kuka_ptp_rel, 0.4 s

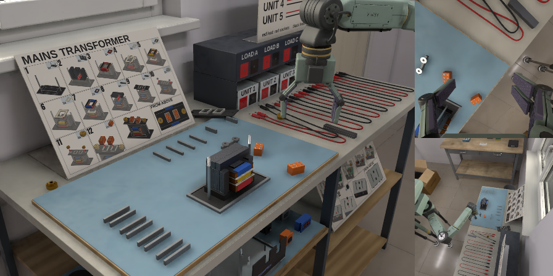R joints 52 95 -81 114 -82 96 127, 669 40 111, 1 0 -100, -90 -43 0, 107. Torso joints 581. Base. Camera 340 949 512, 51 -74 -44, -82 -57 0

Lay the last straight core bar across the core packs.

PTP_REL {A1 15.85, A2 -6.66, A3 -0.09, A4 0.29, A5 1.02, A6 -3.07, A7 1.08}
SET_torso({t1 2.5})
